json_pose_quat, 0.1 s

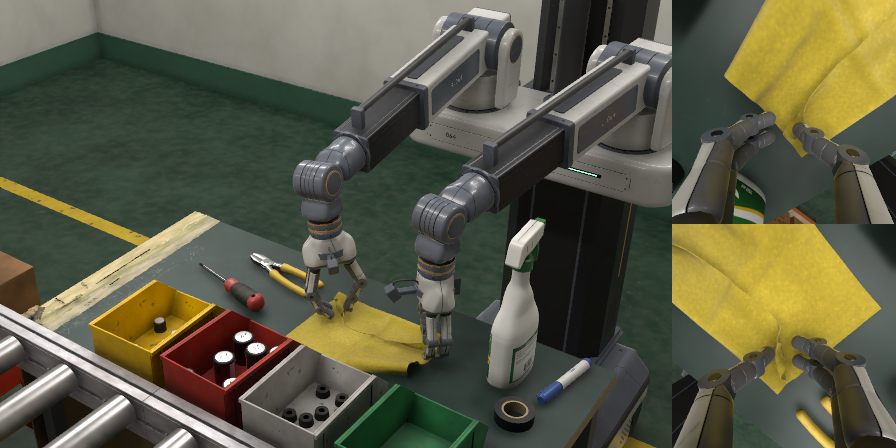R 627 -119 24, -1 15 -99, 70 -70 -12, 17, tips 0 -18 145, 12 16 147, -12 16 147. L 629 74 25, 0 -1 -100, -70 -71 1, 18, tips 0 18 145, 12 -17 147, -12 -17 147. Camera 1744 676 990, -70 -50 -50, -58 82 0
{"right": {"position": [0.627, -0.119, 0.024], "rotation": [0.073, -0.922, -0.380, -0.025], "gripper": 0.017, "thumb": [0.000, -0.018, 0.145], "index": [0.012, 0.016, 0.147], "middle": [-0.012, 0.016, 0.147]}, "left": {"position": [0.629, 0.074, 0.025], "rotation": [0.006, 0.926, -0.378, 0.002], "gripper": 0.018, "thumb": [0.000, 0.018, 0.145], "index": [0.012, -0.017, 0.147], "middle": [-0.012, -0.017, 0.147]}}

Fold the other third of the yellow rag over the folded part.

{"right": {"position": [0.642, -0.134, 0.022], "rotation": [0.072, -0.922, -0.380, -0.028], "thumb": [0.000, -0.018, 0.146], "index": [0.012, 0.017, 0.147], "middle": [-0.012, 0.017, 0.146]}, "left": {"position": [0.645, 0.090, 0.024], "rotation": [0.005, 0.925, -0.380, 0.007]}}
